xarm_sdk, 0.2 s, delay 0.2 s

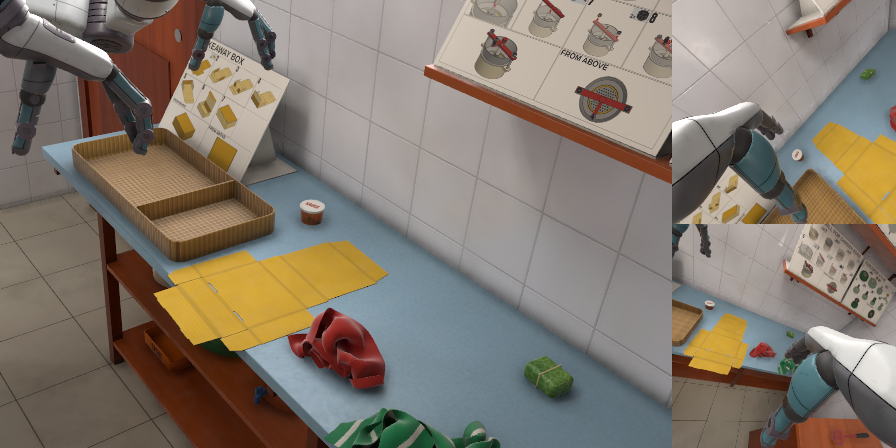R 394 -569 479, 0 0 -100, 100 0 0, 119, tips 21 -14 152, 30 130 154, 6 130 155. L 686 -106 421, 0 0 -100, -100 0 0, 119, tips 21 14 152, 30 -130 154, 6 -130 154. Base. Camera 393 -1502 893, 31 81 -50, 95 -32 8
right.set_servo_cartesian([394.1, -569.5, 479.3, 179.9, 0.0, 90.0])
right.set_gripper_position(850)
right.move_thumb(21.3, -13.6, 151.9)
right.move_index(30.0, 129.6, 153.6)
right.move_middle(5.7, 130.2, 154.5)
left.set_servo_cartesian([685.7, -105.9, 421.1, -179.9, -0.1, -90.1])
left.set_gripper_position(850)
left.move_thumb(21.4, 13.5, 151.9)
left.move_index(29.9, -129.6, 153.6)
left.move_middle(5.8, -130.1, 154.5)
base.move(0.0, 0.0, 0.0)

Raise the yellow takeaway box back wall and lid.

right.set_servo_cartesian([393.7, -570.6, 479.4, 179.8, -0.1, 90.0])
left.set_servo_cartesian([685.5, -106.9, 421.6, -179.9, 0.0, -90.0])
base.move(8.8, -48.3, 2.3)
